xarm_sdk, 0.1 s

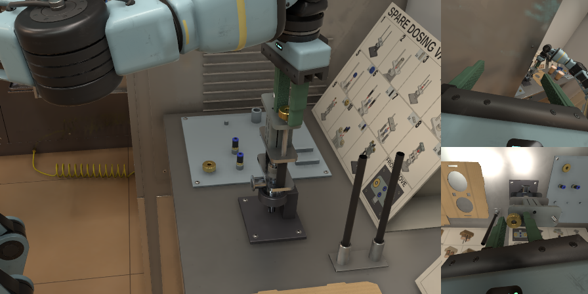R 555 -456 242, 0 0 -100, -3 100 0, 34. L 332 211 547, 70 -70 -14, -70 -71 7, 110. Base. Camera 210 -1063 646, 30 77 -56, 93 -35 2
right.set_servo_cartesian([555.2, -456.1, 242.1, -179.9, 0.1, -178.2])
right.set_gripper_position(264)
left.set_servo_cartesian([332.2, 211.4, 546.6, 154.3, -81.2, -18.9])
left.set_gripper_position(850)
base.move(0.0, 0.0, 0.0)

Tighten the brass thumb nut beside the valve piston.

right.set_servo_cartesian([555.1, -456.3, 242.2, -179.9, 0.1, -178.7])
right.set_gripper_position(1)
base.move(0.0, 0.1, 0.0)
